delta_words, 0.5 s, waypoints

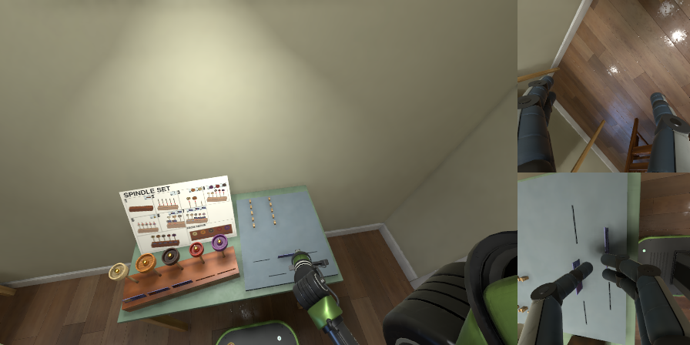R 167 834 248, 17 96 23, 19 19 -96, 11, tips 0 -24 145, 12 5 144, -12 4 144. L -750 891 -111, -33 91 25, 67 42 -61, 126, tips 0 75 145, 12 -74 147, -12 -74 147. Base. Head -9 49. Camera 1717, 0 75 66, 100 0 0

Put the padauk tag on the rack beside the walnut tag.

R right 6 down 36 near 5 tipaway 0 close 1t500500500i500500500m500500500 L right 1 up 1 tipaway 0 B500500500
